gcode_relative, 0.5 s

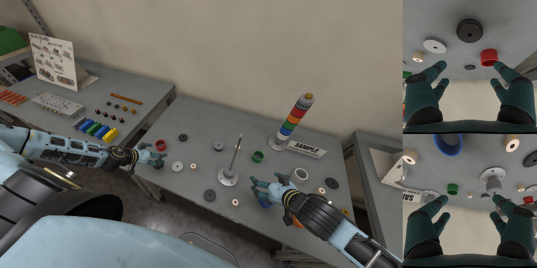R 413 -97 168, 56 36 -74, -54 84 0, 76, tips 19 -45 131, 19 47 131, -19 47 131, -19 -47 131. L 379 384 96, 66 -11 -75, 17 98 0, 80, tips 18 49 131, 19 -48 131, -19 -48 131, -19 48 131. Base. Camera 122 32 710, 57 26 -78, 41 -91 0

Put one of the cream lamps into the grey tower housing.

T1 G91 G1 X-32.5 Y40.5 Z-48.5 A-0.1 B0.1 C1.3 S48.2
T1 M100 (thumb) 0.0 10.6 -0.1
T1 M100 (index) 0.0 -9.5 -0.1
T1 M100 (middle) 0.0 -9.4 -0.1
T1 M100 (ring) 0.0 9.4 -0.1
T2 G91 G1 X0.0 Y0.0 Z0.0 A0.0 B0.0 C0.0 S80.8
